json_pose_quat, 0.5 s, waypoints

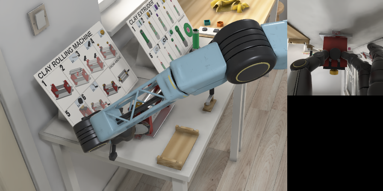R 830 -75 74, -35 -76 -54, 91 -42 0, 31, tips 0 -29 175, 30 95 176, 0 26 177, -30 95 177. Base. Camera 706 914 917, 7 -80 -59, -100 -1 -9
{"arm": {"position": [0.830, -0.075, 0.074], "rotation": [0.257, 0.739, 0.474, -0.404], "gripper": 0.031, "thumb": [0.000, -0.029, 0.175], "index": [0.030, 0.095, 0.176], "middle": [0.000, 0.026, 0.177], "ring": [-0.030, 0.095, 0.177]}, "base": [0.000, 0.000, 0.000]}

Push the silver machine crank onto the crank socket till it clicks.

{"arm": {"position": [0.840, -0.051, 0.105], "rotation": [0.260, 0.721, 0.531, -0.360], "gripper": 0.028, "index": [0.030, 0.125, 0.157], "middle": [0.000, 0.027, 0.179], "ring": [-0.030, 0.125, 0.156]}}
